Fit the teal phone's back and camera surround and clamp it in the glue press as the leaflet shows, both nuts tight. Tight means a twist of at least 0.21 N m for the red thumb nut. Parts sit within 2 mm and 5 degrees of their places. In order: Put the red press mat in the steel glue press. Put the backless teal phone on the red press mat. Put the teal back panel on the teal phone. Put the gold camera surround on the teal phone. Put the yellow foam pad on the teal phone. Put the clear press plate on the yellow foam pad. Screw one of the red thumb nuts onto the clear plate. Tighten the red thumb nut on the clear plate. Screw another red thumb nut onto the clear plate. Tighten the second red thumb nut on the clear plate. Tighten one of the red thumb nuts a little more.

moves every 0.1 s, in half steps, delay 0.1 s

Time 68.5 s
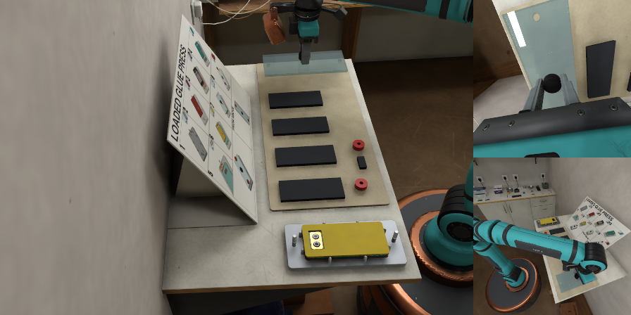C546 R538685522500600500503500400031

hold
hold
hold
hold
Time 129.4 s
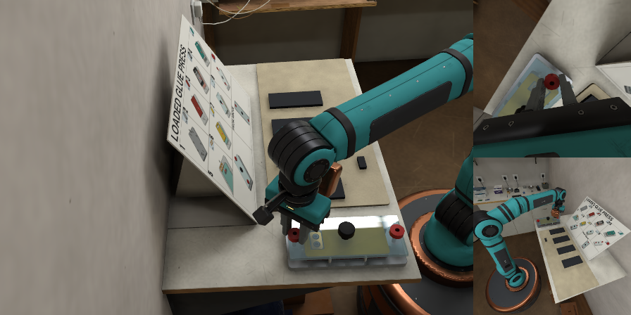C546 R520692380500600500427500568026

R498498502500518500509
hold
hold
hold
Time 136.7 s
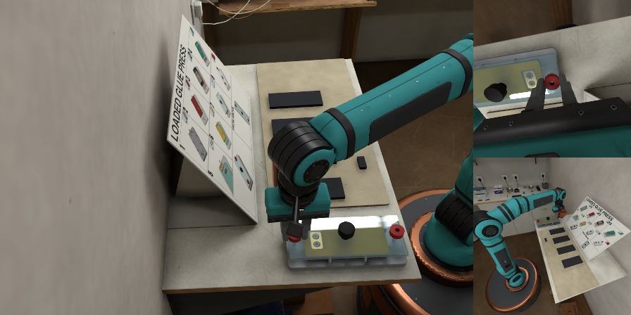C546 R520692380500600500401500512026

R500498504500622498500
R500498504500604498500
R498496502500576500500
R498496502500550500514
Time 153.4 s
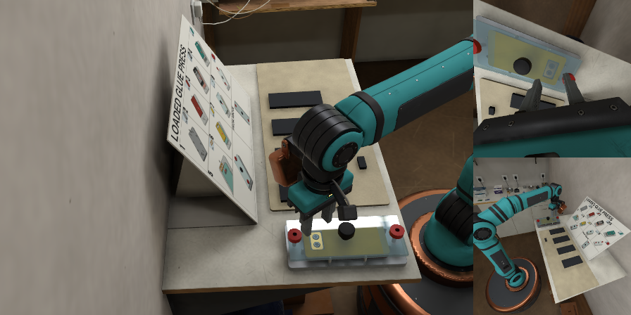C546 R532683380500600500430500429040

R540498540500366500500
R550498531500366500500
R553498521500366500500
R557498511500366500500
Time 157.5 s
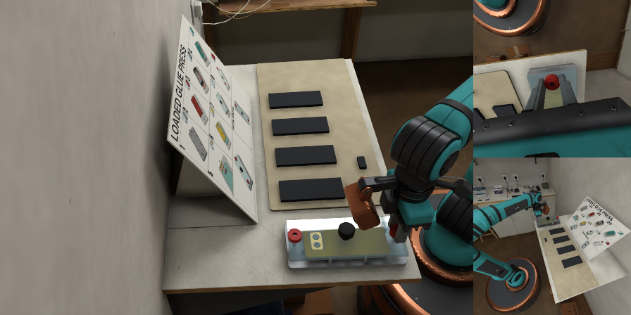C546 R569692381500600500491500400026

R502498502500634500500
R502498502500626500500
R502498504500616500500
R502498504500608500500
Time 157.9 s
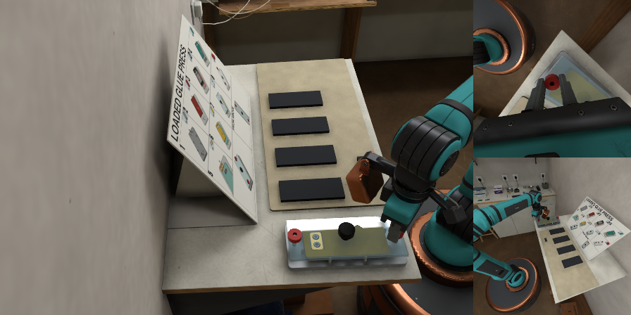C546 R569692381500600500427500431026

R500498504500600500500
R500498504500594500500
R500498504500588500500
R500498504500582500500
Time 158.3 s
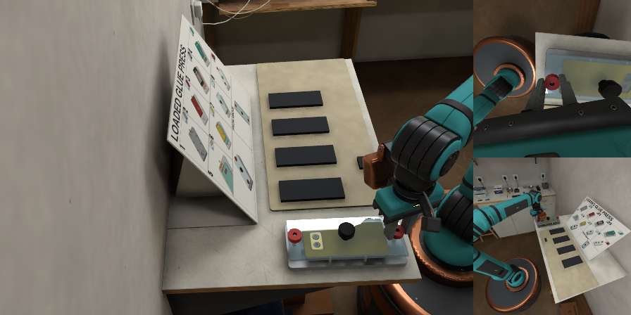C546 R569692381500600500402500479026

R498498504500574500500
R498498504500566500500
R498498504500550500500
hold
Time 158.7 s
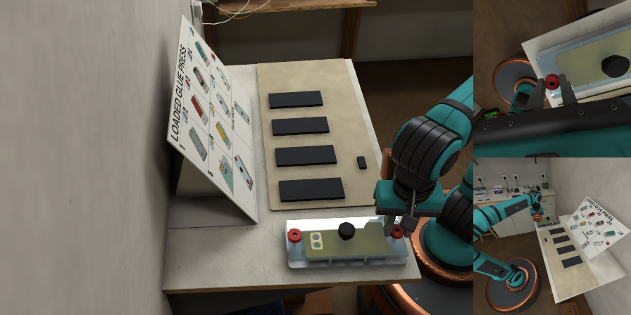C546 R569692381500600500401500516026

hold
hold
hold
R498498502500502500515
R498498502500502500513
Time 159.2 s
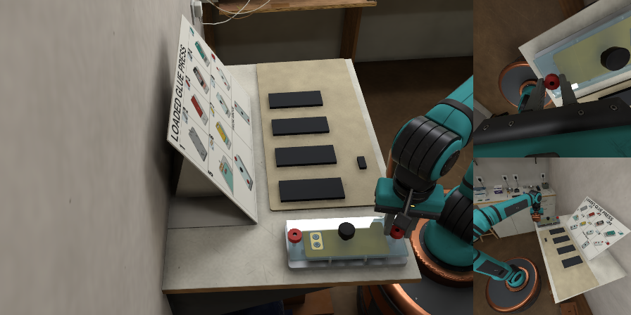C546 R569692381500600500402500521026

hold
hold
R500496502
R500484502
R500466502500500500505
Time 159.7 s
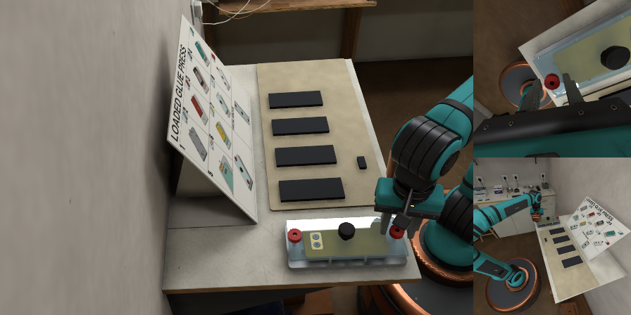C546 R569692381500600500402500522039

R498440502
R498422504500500500515
R498416504
R498422504500500500504
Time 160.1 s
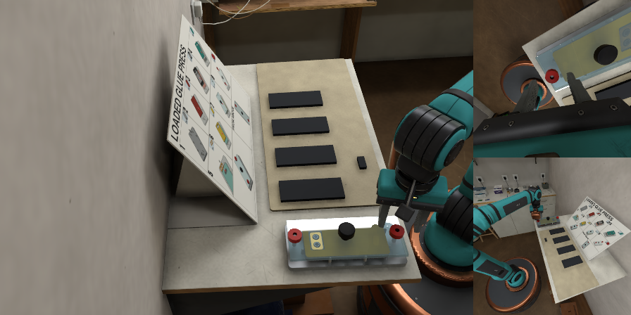C546 R569683381500600500402500522056

R498438502
R498456502
R498474502
hold
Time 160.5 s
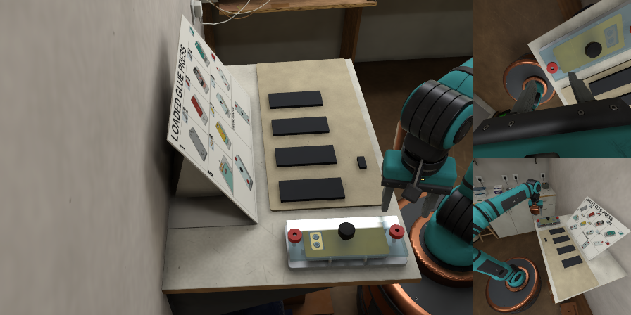C546 R569673381500600500402500522060

hold
hold
R500498502
hold
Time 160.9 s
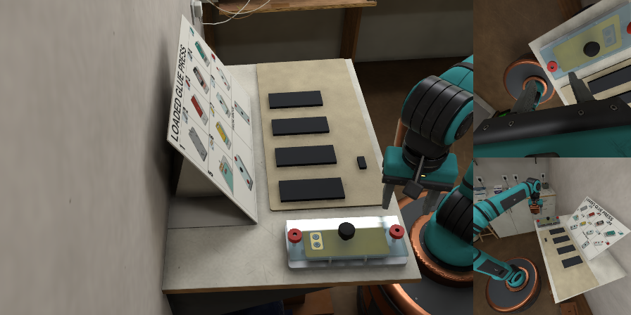C546 R569672381500600500402500522060

hold
hold
R500498502
hold
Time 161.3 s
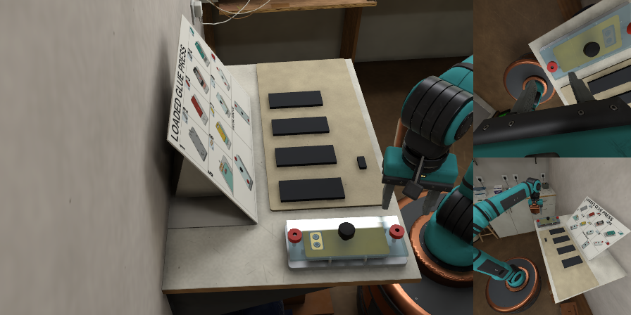C546 R569672381500600500402500522060

hold
hold
hold
hold
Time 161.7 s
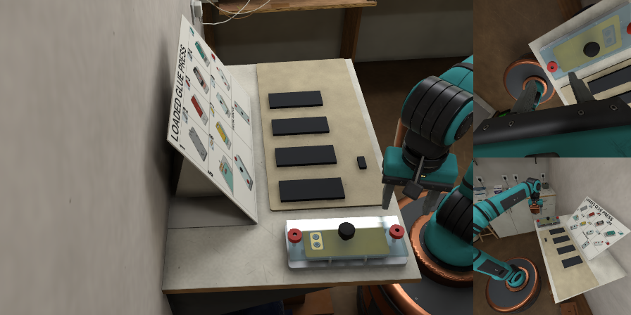C546 R569673381500600500402500522060

done
